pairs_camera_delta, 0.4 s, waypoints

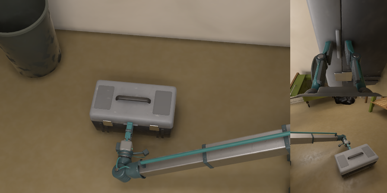R -71 143 1860, 13 -86 49, 4 50 86, 26. Camera 1808, -5 -50 -87

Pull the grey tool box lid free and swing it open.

position x=+0 y=-3 z=+1 rotation rx=+0.1 ry=+0.0 rz=+0.0 grip=-25
